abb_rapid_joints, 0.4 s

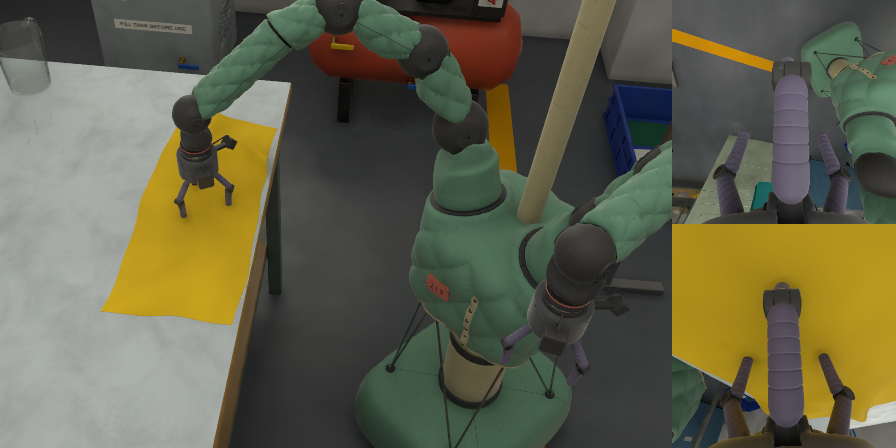R joints 30 18 21 81 -22 52 -61, 488 -484 821, 0 0 -100, 69 -72 0, 102. L joints 3 -3 -7 117 -21 72 4, 369 302 1046, 0 0 -100, 0 -100 0, 102. Torso joints 96. Camera 1048 569 2027, -46 -50 -73, -77 64 4
T_ROB_R: MoveAbsJ [30.1,18.3,20.9,80.6,-22.2,51.7,-61.3], vmax, fine, tool0;
T_ROB_R: g_MoveTo 102.0;
T_ROB_L: MoveAbsJ [2.7,-3.1,-6.5,117.4,-21.1,72.4,3.8], vmax, fine, tool0;
T_ROB_L: g_MoveTo 102.0;
Set_torso [95.8];

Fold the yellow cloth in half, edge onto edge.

T_ROB_R: MoveAbsJ [28.6,18.9,21.8,79.2,-22.4,52.2,-41.6], vmax, fine, tool0;
T_ROB_R: g_MoveTo 101.9;
T_ROB_L: MoveAbsJ [2.7,-3.0,-6.5,117.3,-21.1,72.4,3.8], vmax, fine, tool0;
